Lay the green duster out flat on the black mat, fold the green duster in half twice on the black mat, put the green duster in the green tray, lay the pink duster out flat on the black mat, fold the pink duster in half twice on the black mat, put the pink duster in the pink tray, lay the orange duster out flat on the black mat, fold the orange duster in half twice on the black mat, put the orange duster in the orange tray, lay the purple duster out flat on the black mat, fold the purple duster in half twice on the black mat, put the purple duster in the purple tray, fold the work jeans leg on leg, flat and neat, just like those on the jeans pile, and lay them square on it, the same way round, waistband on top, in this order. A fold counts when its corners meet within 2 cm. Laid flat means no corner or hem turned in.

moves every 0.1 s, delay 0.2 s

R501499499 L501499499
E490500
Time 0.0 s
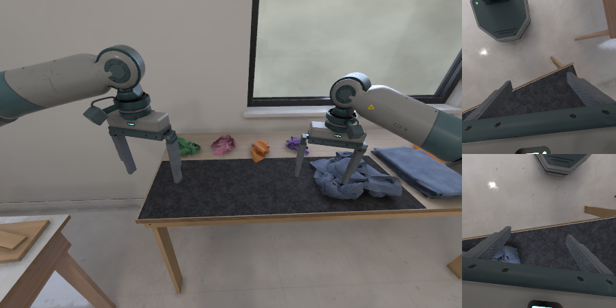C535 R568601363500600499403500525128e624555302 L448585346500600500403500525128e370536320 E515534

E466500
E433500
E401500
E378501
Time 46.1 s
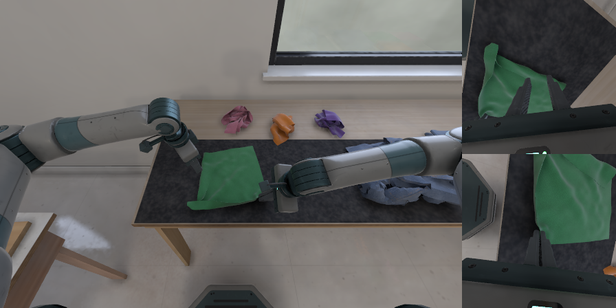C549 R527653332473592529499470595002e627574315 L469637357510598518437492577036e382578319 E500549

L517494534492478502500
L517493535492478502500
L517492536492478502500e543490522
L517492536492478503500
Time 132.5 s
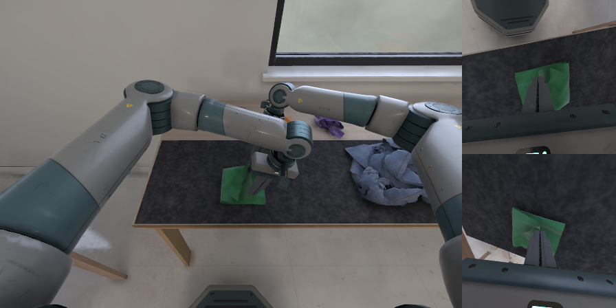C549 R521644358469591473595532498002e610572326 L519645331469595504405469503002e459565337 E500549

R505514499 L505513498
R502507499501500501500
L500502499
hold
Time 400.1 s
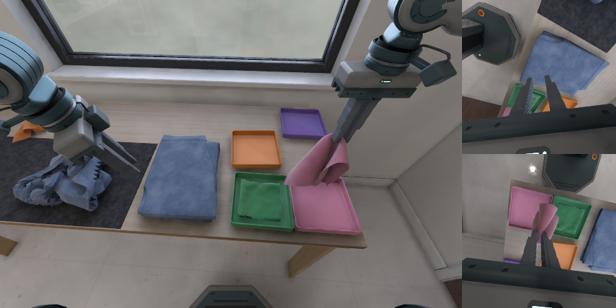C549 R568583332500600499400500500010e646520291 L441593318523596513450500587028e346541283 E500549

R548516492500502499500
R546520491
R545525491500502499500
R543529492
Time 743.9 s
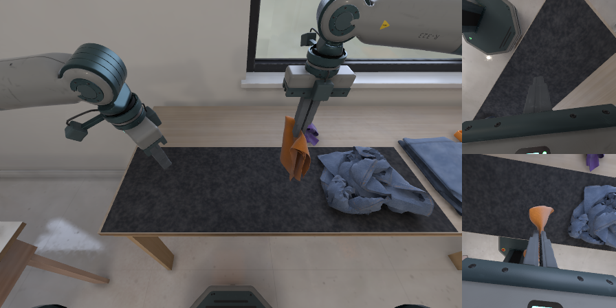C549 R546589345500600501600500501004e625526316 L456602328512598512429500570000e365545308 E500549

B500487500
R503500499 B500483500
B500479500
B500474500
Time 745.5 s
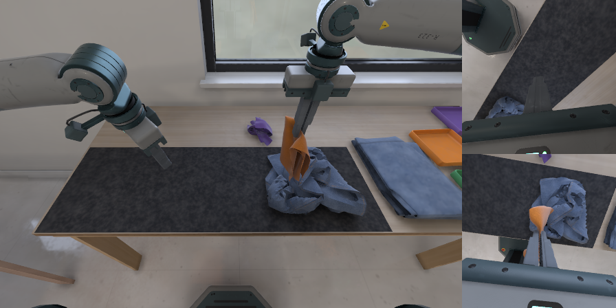C549 R546589345500600501600500501004e625526316 L456602328512598512429500570000e365545308 E500549

B500432500
B500431499
B499429499
B499427499
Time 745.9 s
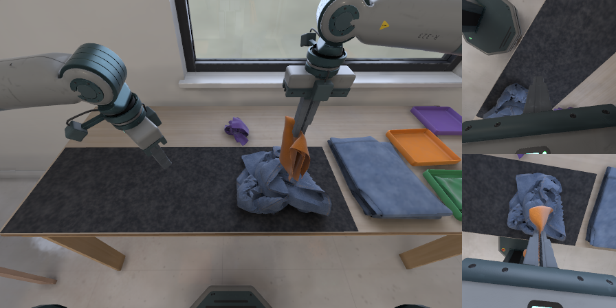C549 R546589345500600501600500501004e625526316 L456602328512598512429500570000e365545308 E500549

B500426499
B500426499
B500425500
B500424500
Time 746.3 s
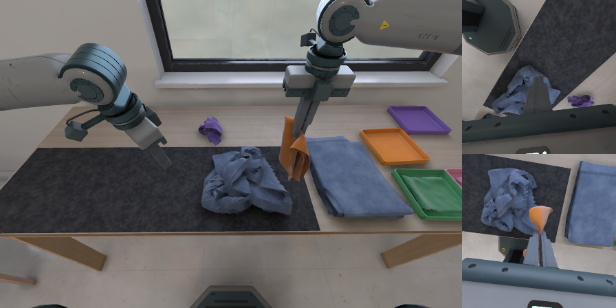C549 R546589345500600501600500501004e625526316 L456602328512598512429500570000e365545308 E500549

B500424499
B500424499
B500425499
B500425500
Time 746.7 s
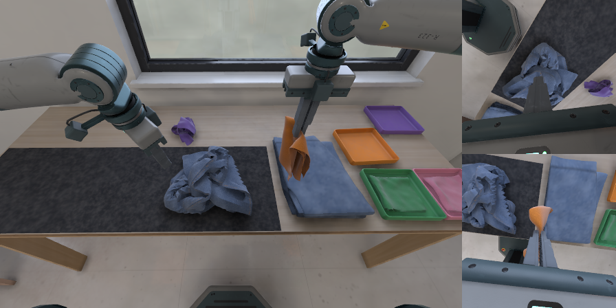C549 R546590345500600501600500501004e625526316 L456602328512598512429500570000e365545308 E500549

B500426499
B500427499
B500429499
B500430500
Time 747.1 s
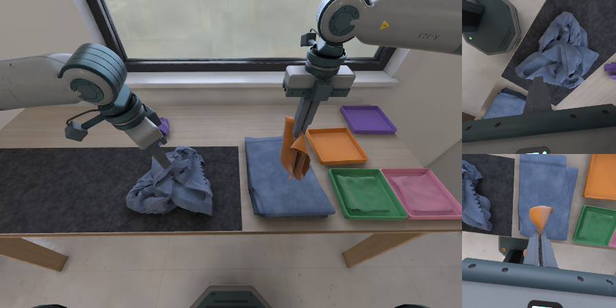C549 R546590345500600501600500501004e624526316 L456602328512598512429500570000e365545308 E500549

B500432500
B500435500
B500437499
B500439499
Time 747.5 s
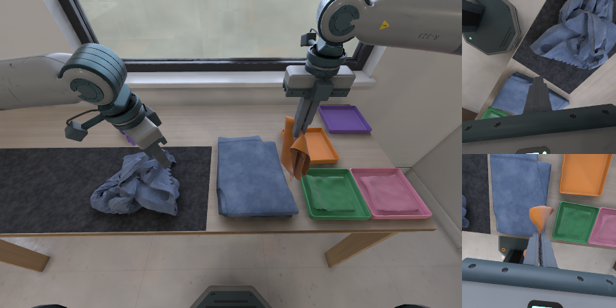C549 R546590345500600501600500501004e624526316 L456602328512599512429500570000e364545308 E500549

B500442499
B500445500
B500448500
B500451500
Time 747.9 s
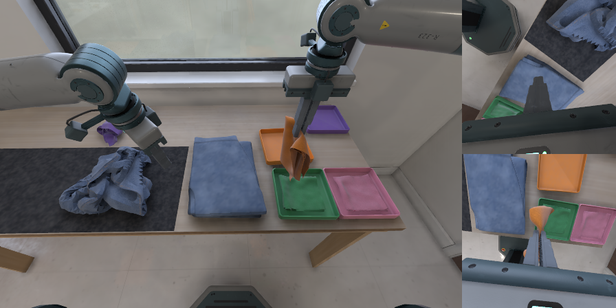C549 R546590345499600501600501501004e624526316 L456602328512599512429500570000e364545308 E500549

B500455499
B500458499
B500462500
B500466500
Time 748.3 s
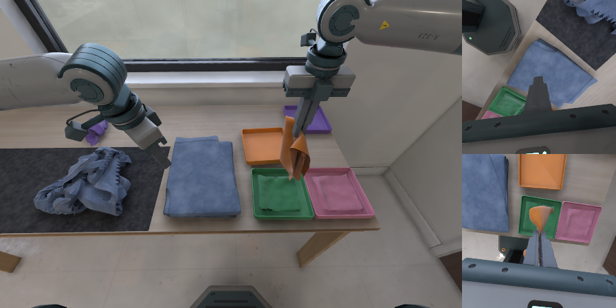C549 R546590345500600501600500501004e624526316 L456602328512599512429500570000e364545308 E500549

B499471500
B499475500
B500478500
B501482499
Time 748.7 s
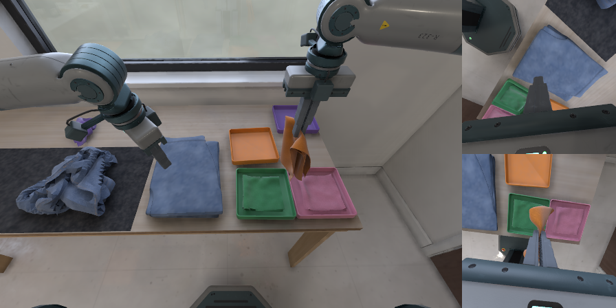C549 R546590345499600501600501501004e624526316 L456602328512599512429500570000e364545308 E500549

B500487500
B500492500
hold
hold
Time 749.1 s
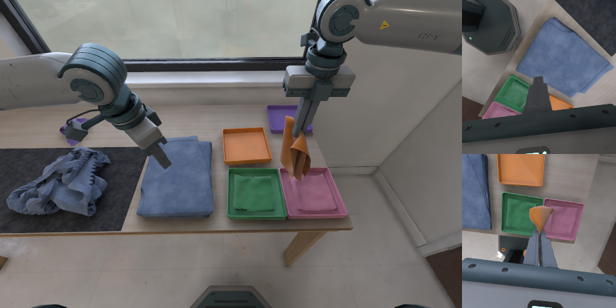C549 R546590345499600500600501501004e624526316 L456602328512599512429500570000e364545308 E500549

hold
hold
hold
hold
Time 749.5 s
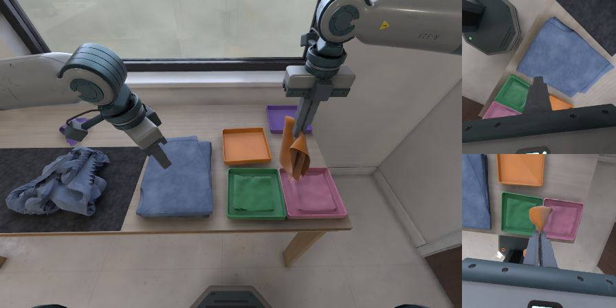C549 R546589345500600501600500501004e625526316 L456602328512598512429500570000e365545308 E500549

hold
hold
hold
hold
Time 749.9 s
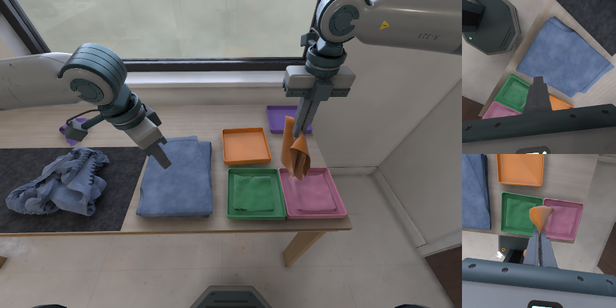C549 R546590345500600501600500501004e625526316 L456602328512598512429500570000e365545308 E500549

hold
hold
hold
hold
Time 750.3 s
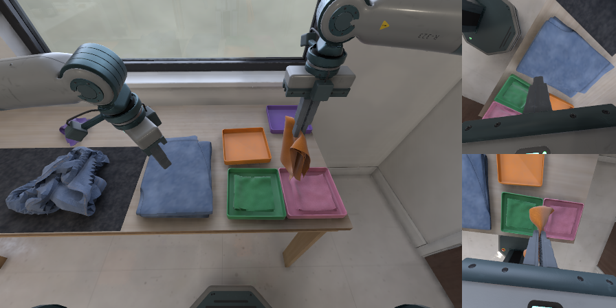C549 R546590345500600501600500501004e625526316 L456602328512598512429500570000e365545308 E500549

hold
hold
hold
hold
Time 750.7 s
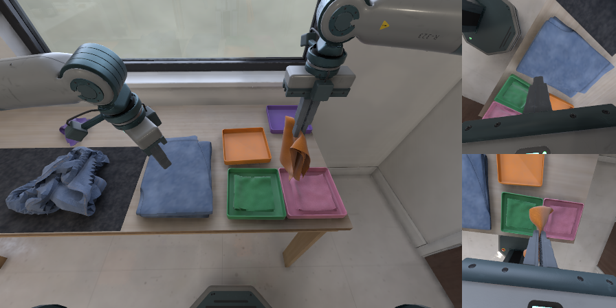C549 R546590345500600501600500501004e625526316 L456602328512598512429500570000e365545308 E500549

hold
R501501507
R501504516500499500500
R502508526
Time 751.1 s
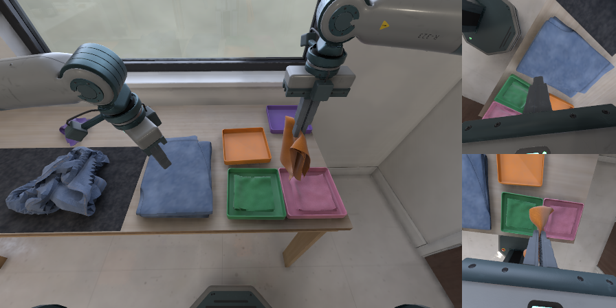C549 R546590345500600501600500501004e625526316 L456602328512598512429500570000e365545308 E500549

R502511534500498500500
R503513539501498500500
R505515541501498500500
R506517543501498500500
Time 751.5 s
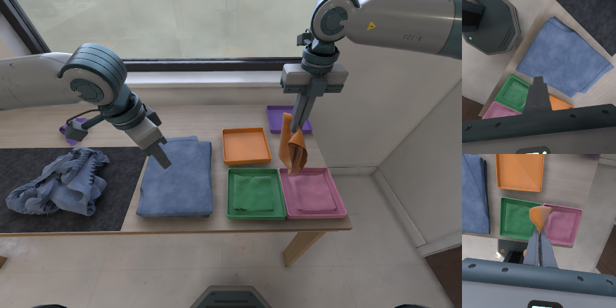C549 R546593355500600500600500502004e622529319 L456602328512598512429500570000e365545308 E500549

R506519543501498500500
R505520543501498500500
R505521542501498500500
R504521541501498500500e482512514
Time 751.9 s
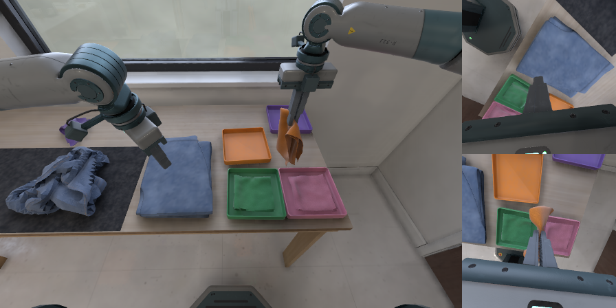C549 R548599369500600500600500505004e618533322 L456602328512598512429500570000e365545308 E500549

R504521541
R503520541
R504519541
R503519541
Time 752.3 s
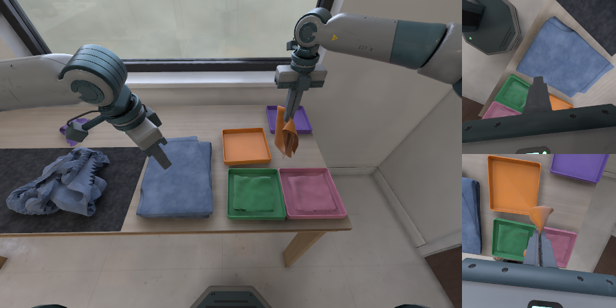C549 R549606382500600499600500506004e613538326 L456603328512598512429500570000e365545308 E500549

R502520540
R502523539501499500500
R502525537
R503529533
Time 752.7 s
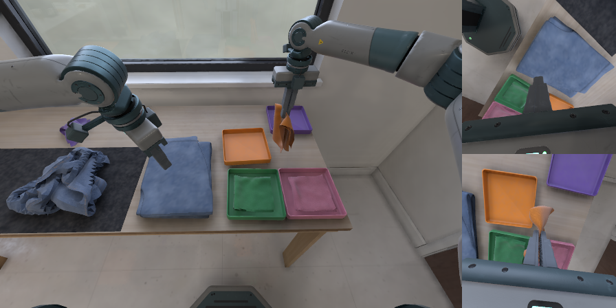C549 R549613395500600499600501507004e605542331 L456603328512598512429500570000e365545308 E500549

R502533527
R500537519
R499540511
R499535504
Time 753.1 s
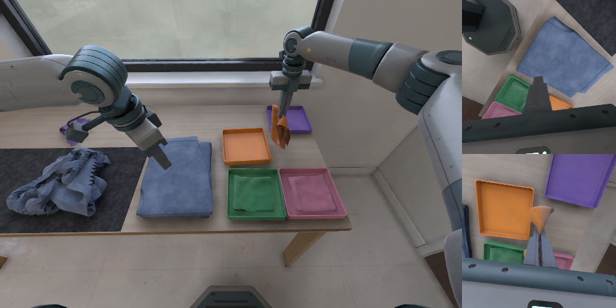C549 R550623404500600499600500507004e597549334 L456603328512598512429500570000e365545308 E500549

R500528501
R500516499
hold
hold
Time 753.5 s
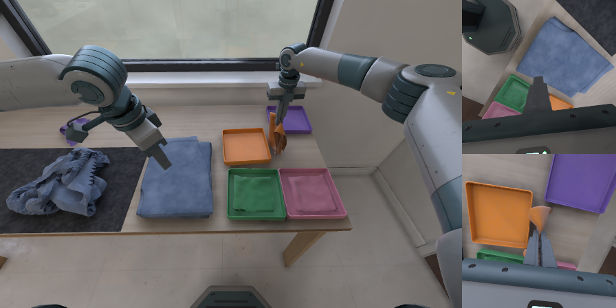C549 R550633406500600500600500507004e595554335 L456603328512598512429500570000e365545308 E500549

R500500498
hold
hold
R497500498
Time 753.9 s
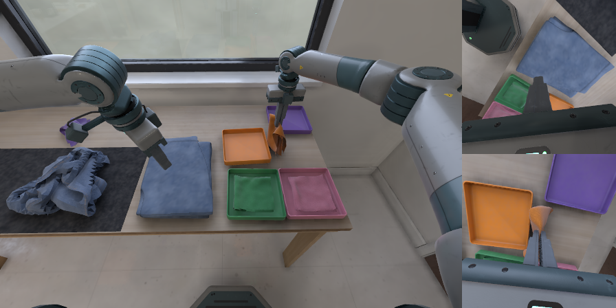C549 R550634406500600500600500507004e596554335 L456603328512598512429500570000e365545308 E500549

R492501498
R485502497
R481503497
R478503497
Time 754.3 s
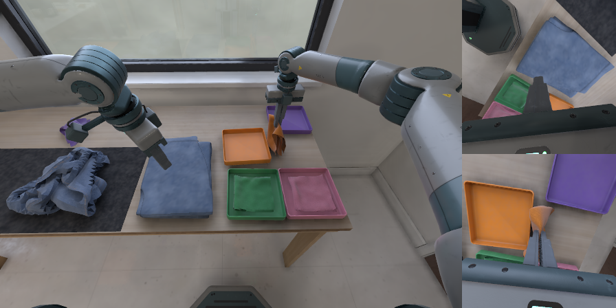C549 R548634406500600500600500507004e594555335 L456603328512598512429500570000e365545308 E500549

R477504497
R477504497501499499500
R478505497501499498500
R478506497501500497500
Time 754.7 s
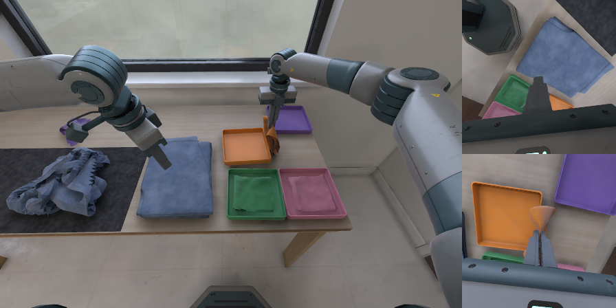C549 R540636405500600500600500507004e590556337 L456603328512598512429500570000e365545308 E500549

R478508498500500496500
R478509498500500496500
R479510498500500496500
R480511498501500495500
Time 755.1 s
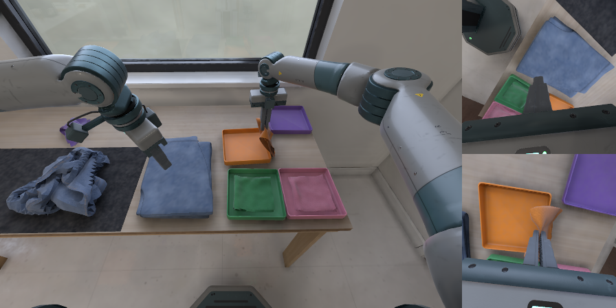C549 R533638405504600500600496508004e583557338 L456603328512598512429500570000e365545308 E500549

R482512498501500494500
R483514497501500493500
R485515498501500493500
R484515498501500492500
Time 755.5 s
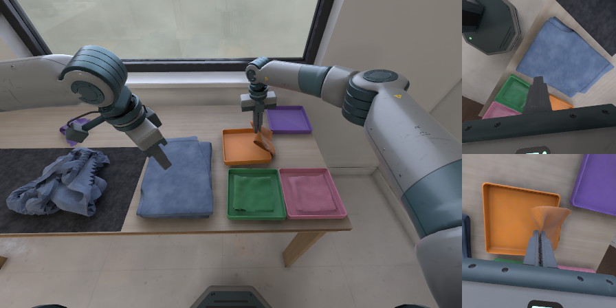C549 R527643404510599501599490507004e574559340 L456603328512598512429500570000e365545308 E500549

R484514499501500492500
R483513498501500492500
R483512498501500492500
R483511498501500492500
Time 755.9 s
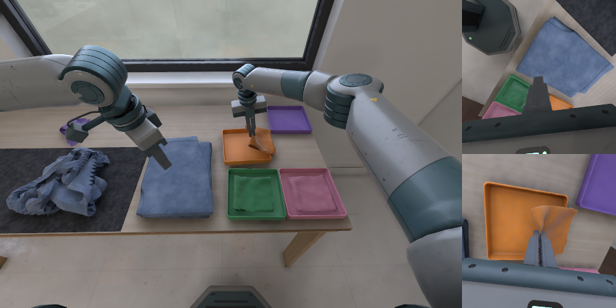C549 R522647404518598502598482507004e564561340 L456603328512598512429500570000e365545308 E500549

R483511498501500492500
R484512498501499491500
R485512497501499491500
R485512497501500491500
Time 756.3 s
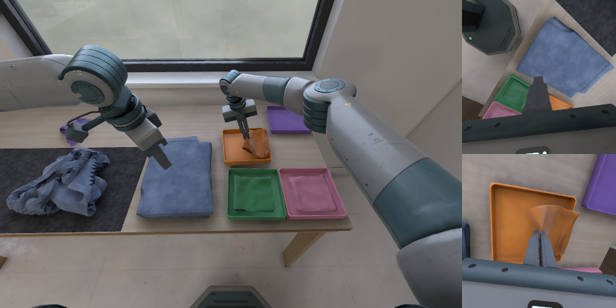C549 R517651404527596502596473507004e551565340 L456603328512598512429500570000e365545308 E500549

R486512497502500492500
R486514497502500492500
R487515497501500492500
R489512497501500493500
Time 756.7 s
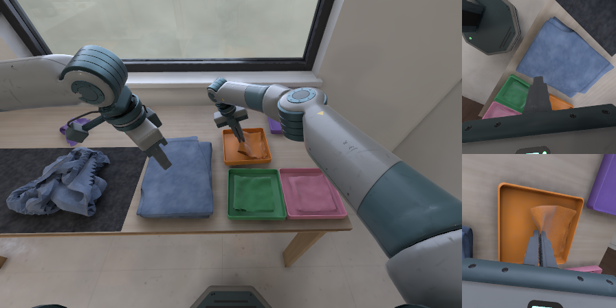C549 R512656403536593503593464507004e538569337 L456603328512598512429500570000e365545308 E500549

R491509496
R496503496501499497500
hold
R502499497
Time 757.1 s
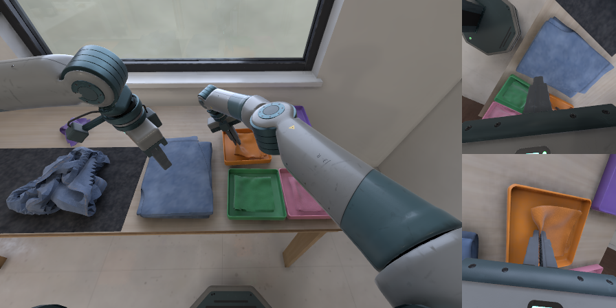C549 R508660403541591504591459507004e525575332 L456603328512598512429500570000e366545308 E500549

hold
hold
hold
hold
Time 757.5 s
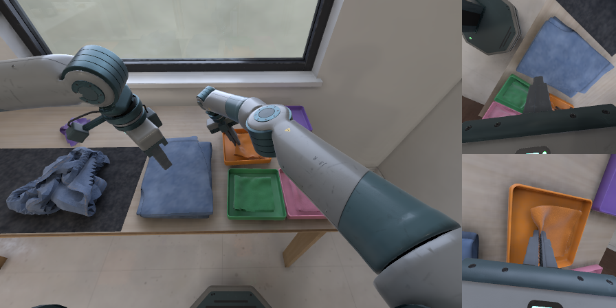C549 R508660403541591504591458507004e524575331 L456603328512598512429500570000e365545308 E500549

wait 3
R499498496499501504534
R495498496498501509500
R492498496498501515500
R489499496498500519500
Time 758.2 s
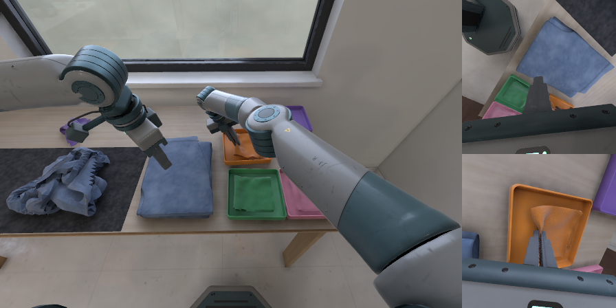C549 R508660403540592503591460507021e525574332 L456603328512598512429500570000e366545308 E500549

R490499496499500518500
R491498496499500515500
hold
R497498497500500505500
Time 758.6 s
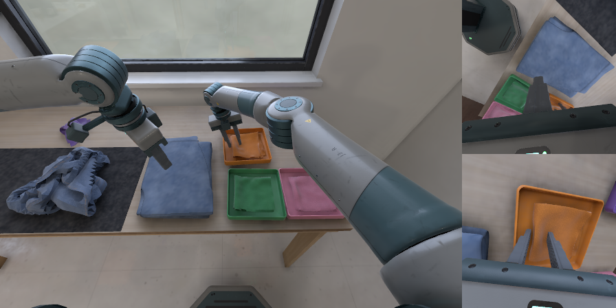C549 R504660403523597501597477507038e539571337 L456603328512598512429500570000e365545308 E500549

hold
R500499498
hold
hold
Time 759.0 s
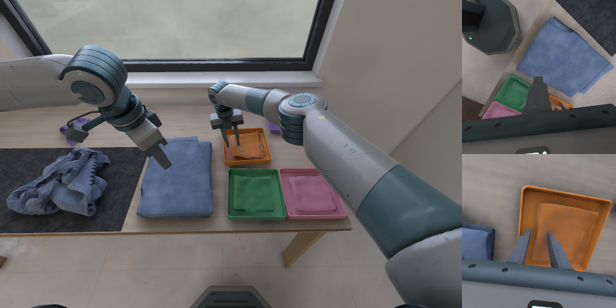C549 R503660402518598501598482508038e542571337 L456603328512598512429500570000e365545308 E500549

hold
hold
R502498498
hold
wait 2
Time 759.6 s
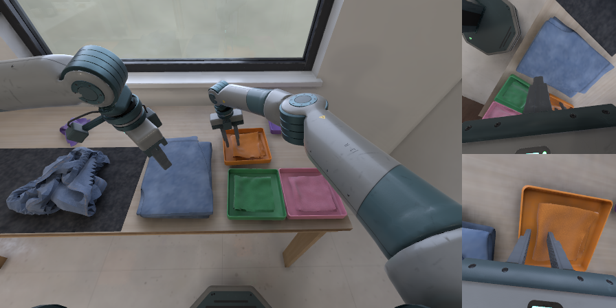C549 R503660402517599501598483507038e543571337 L456603328512598512429500570000e365545308 E500549

hold
R501491498500500502500
R502483497500500504500
R505473497500498507500
R510467496499497509500
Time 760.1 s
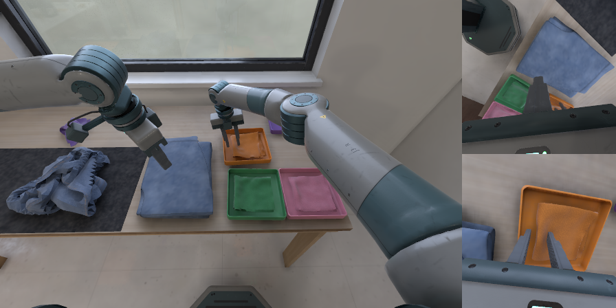C549 R503659402516599501598484507038e545570338 L456603328512598512429500570000e365545308 E500549

R518466494499495509500
R526469491499495508500
R532476488499494506500
R535481487499494505500
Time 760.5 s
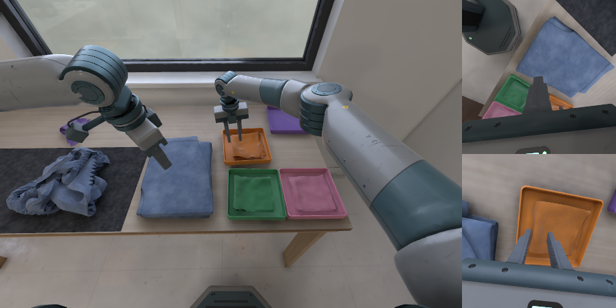C549 R506650401508600501599492511038e560563340 L456603328512598512429500570000e365545308 E500549

R538487485499495504500e551490496
R538491484499495504500
R533494486
R524495489499497503500
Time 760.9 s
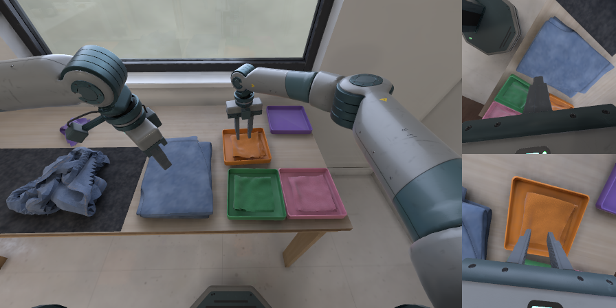C549 R517643398503600501598497517038e577558339 L456602328512598512429500570000e365545308 E500549

R515497493
hold
hold
hold
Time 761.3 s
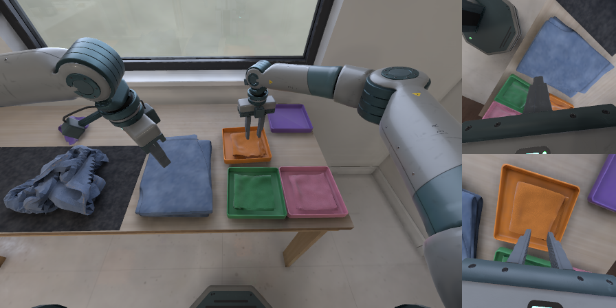C549 R524640395500600501598500520038e585556338 L456600328512598512429500570000e365544308 E500549

hold
hold
R505501493500496500470
R510502487500492500500
R516503478500487500500
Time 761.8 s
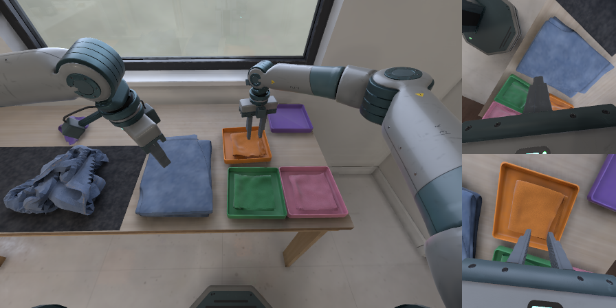C549 R524641395499600500598500520038e586556338 L456600328512598512429500570000e365544308 E500549

R520504472500483500500
R523505470500480500500
R524506470500480500500
R521505475500483500500
